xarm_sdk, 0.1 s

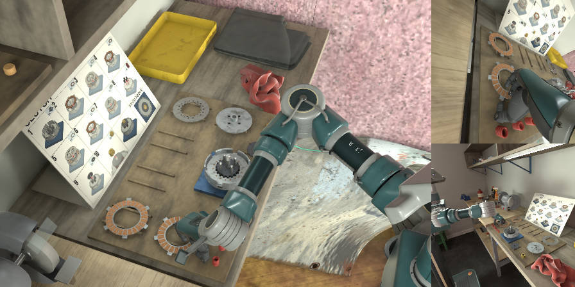R 526 -86 14, 0 -1 -100, 87 -50 0, 25, tips 16 20 107, 17 75 107, 6 44 74, -10 41 66, -22 39 60. Base. Camera 246 503 1084, 24 -64 -73, -94 -35 0
arm.set_servo_cartesian([526.3, -86.3, 14.1, 179.9, 0.4, 60.3])
arm.set_gripper_position(218)
arm.move_thumb(16.0, 19.6, 106.9)
arm.move_index(16.6, 74.7, 107.4)
arm.move_middle(6.4, 43.7, 73.9)
arm.move_ring(-10.0, 40.5, 65.9)
arm.move_little(-21.5, 39.1, 59.9)
base.move(0.0, 0.0, 0.0)

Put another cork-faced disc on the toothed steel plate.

arm.set_servo_cartesian([526.5, -85.8, 13.9, 179.9, 0.3, 60.3])
arm.set_gripper_position(216)
arm.move_thumb(16.0, 19.8, 106.8)
arm.move_index(16.6, 73.2, 107.4)
arm.move_middle(6.4, 43.7, 74.1)
arm.move_ring(-10.1, 39.8, 66.1)
arm.move_little(-21.3, 39.0, 60.1)
base.move(0.1, 0.1, 0.0)
